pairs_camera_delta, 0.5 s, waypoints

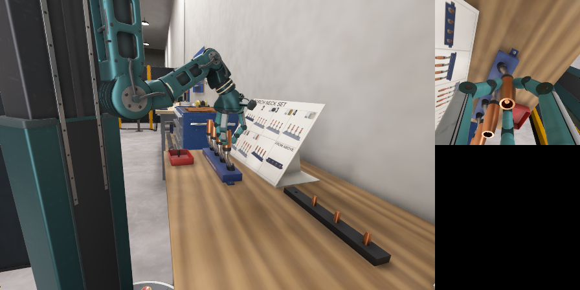R 33 -17 642, -4 97 26, -98 1 -20, 23, tips 0 -19 151, 16 10 151, -18 10 151. Base. Camera 283, 4 -97 -26

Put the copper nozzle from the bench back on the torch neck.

position x=-1 y=+0 z=+1 rotation rx=+0.0 ry=-1.2 rz=-0.3 grip=+3 thumb thumb_x=+0 thumb_y=-1 thumb_z=+0 index index_x=+1 index_y=+0 index_z=+0 middle middle_x=-2 middle_y=+1 middle_z=+1
